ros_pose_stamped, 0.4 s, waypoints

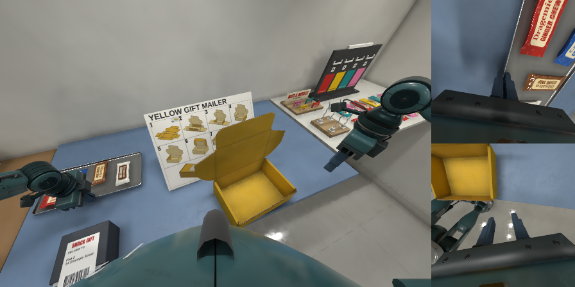R 380 -332 213, 0 14 -99, 64 -76 -11, 36. L 370 458 21, 19 7 -98, 92 33 21, 4. Base. Head 0 45. Camera 111 0 560, 71 0 -71, 0 -100 0
right_pose: {position: {x: 0.3796, y: -0.3316, z: 0.2132}, orientation: {x: -0.937, y: -0.342, z: -0.022, w: 0.066}}
right_gripper: {position: 0.0357}
left_pose: {position: {x: 0.3705, y: 0.4578, z: 0.0213}, orientation: {x: 0.574, y: 0.813, z: 0.085, w: 0.059}}
left_gripper: {position: 0.0037}
base: {forward: 0.0000, left: 0.0000, turn_left: 0.000}
head: {pan: -0.001, tilt: 0.784}

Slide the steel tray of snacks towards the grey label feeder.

right_pose: {position: {x: 0.3795, y: -0.3319, z: 0.2129}, orientation: {x: -0.937, y: -0.342, z: -0.022, w: 0.065}}
right_gripper: {position: 0.0363}
left_pose: {position: {x: 0.3585, y: 0.4538, z: 0.0213}, orientation: {x: 0.573, y: 0.813, z: 0.085, w: 0.061}}
left_gripper: {position: 0.0000}
base: {forward: 0.0000, left: -0.0001, turn_left: 0.000}
head: {pan: -0.003, tilt: 0.784}
